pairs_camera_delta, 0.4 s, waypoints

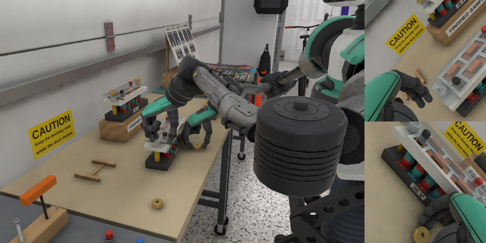R 51 78 939, 0 92 39, -100 0 0, 32, tips 15 23 125, 24 70 125, 6 71 126, -10 40 66, -21 39 60. L -55 43 744, -1 92 39, 87 20 -46, 34, tips 15 -22 125, 24 -71 126, 6 -71 126, -10 -40 66, -22 -38 59. Base. Camera 1298, 0 -92 -38

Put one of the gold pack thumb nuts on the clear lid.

R: position x=+0 y=+0 z=+0 rotation rx=+0.0 ry=-0.1 rz=+0.0 grip=-1 thumb thumb_x=+0 thumb_y=+0 thumb_z=-1 index index_x=+0 index_y=+0 index_z=+0 middle middle_x=+0 middle_y=+0 middle_z=+0 ring ring_x=+0 ring_y=+0 ring_z=+0 little little_x=+0 little_y=+0 little_z=+0 | L: position x=-3 y=+87 z=-104 rotation rx=-0.4 ry=+13.5 rz=+5.5 grip=-2 thumb thumb_x=+0 thumb_y=-1 thumb_z=+0 index index_x=+0 index_y=+1 index_z=+0 middle middle_x=+0 middle_y=+0 middle_z=-1 ring ring_x=+0 ring_y=+0 ring_z=+1 little little_x=+1 little_y=-1 little_z=+0 | base forward=+0 left=+0 turn_left=+0.0
